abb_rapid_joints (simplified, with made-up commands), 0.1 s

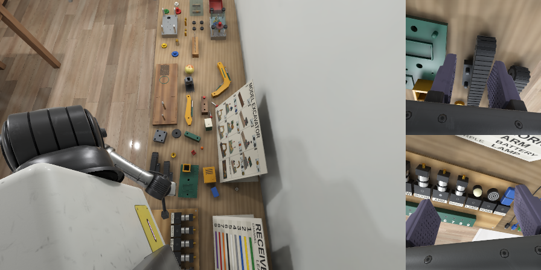R joints -57 2 0 142 0 -86 1, 59 -240 210, -2 -1 -100, 2 -100 1, 94. L joints -26 36 -50 116 1 -72 118, 77 184 76, 0 0 -100, -86 51 0, 42. Torso joints 614. Base. Head 61 69. Camera 187 49 937, 18 31 -93, 87 -49 0
T_ROB_R: MoveAbsJ [-57.4,2.0,-0.3,142.2,0.3,-85.6,0.9], v10, fine, tool0;
T_ROB_R: g_MoveTo 94.0;
T_ROB_L: MoveAbsJ [-26.0,36.5,-49.5,115.6,0.7,-72.0,117.6], v10, fine, tool0;
T_ROB_L: g_MoveTo 41.7;
Set_torso [614.4];
Set_base [0.0,0.0,0.0];
Set_head [60.6,68.8];

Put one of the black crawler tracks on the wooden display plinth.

T_ROB_R: MoveAbsJ [-57.4,1.9,-0.3,142.0,0.2,-85.5,0.9], v10, fine, tool0;
T_ROB_L: MoveAbsJ [-27.5,35.9,-49.9,113.7,-1.3,-69.8,120.9], v150, fine, tool0;
Set_torso [615.3];
Set_base [0.0,0.1,0.0];
Set_head [60.5,68.8];
